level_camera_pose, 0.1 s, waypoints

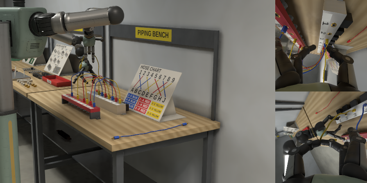R -309 263 2463, -8 74 67, 9 67 -73, 0, tips 0 -10 130, 23 78 145, 0 5 132, -23 77 145. L -317 469 2511, 30 79 -53, 82 7 57, 28, tips 0 24 145, 23 -102 129, 0 -22 147, -23 -102 129. Base. Camera 608, 0 21 98, 100 0 0
R423566866492574567509567427000t500500500i500500500m500500500r500500500 L421617878530579447582507557028t500500500i500500500m500500500r500500500 B500500500

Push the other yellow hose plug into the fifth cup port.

R423566866492574566509567426001t500505497m500492495r500501500 L411610880534581452572510568029m500500499
